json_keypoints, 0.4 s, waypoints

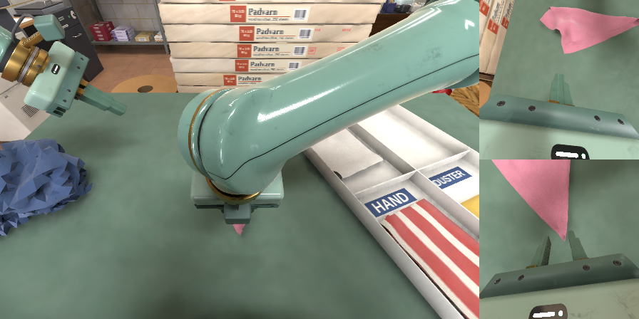R 389 4 900, 24 1 -97, 2 -100 0, 35. L 571 253 979, 28 -57 -77, -94 0 -34, 0. Base. Head 0 48. Camera 220 0 1209, 67 0 -74, 0 -100 0
{"right": {"points": [360.8, 3.3, 1016.2, 388.8, 31.5, 899.7, 389.7, -23.3, 899.6]}, "left": {"points": [537.1, 321.8, 1071.4, 561.3, 253.2, 975.5, 580.1, 253.2, 982.3]}, "base": [0.0, 0.0, 0.000], "head": [0.001, 0.836]}

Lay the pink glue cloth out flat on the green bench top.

{"right": {"points": [361.9, -7.2, 1038.6, 389.5, 20.9, 922.0, 391.3, -33.9, 922.1]}, "left": {"points": [537.1, 321.8, 1071.4, 561.3, 253.2, 975.4, 580.1, 253.2, 982.2]}, "base": [-0.1, 0.0, 0.000], "head": [0.000, 0.836]}
